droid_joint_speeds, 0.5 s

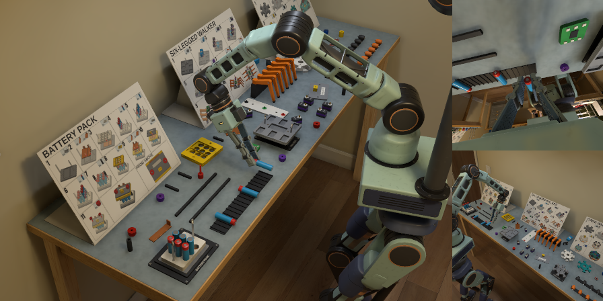R joints -9 52 -22 87 21 80 -8, 433 -8 69, -55 16 -82, -23 -97 -4, 17. Torso joints 404. Base. Camera 150 1352 1173, 21 -76 -61, -96 -26 1

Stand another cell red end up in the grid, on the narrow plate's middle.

[-0.10, -0.39, 0.18, 0.33, 0.05, -0.41, -0.36, 1.00, 0.000, 0.000, 0.000, 0.000]
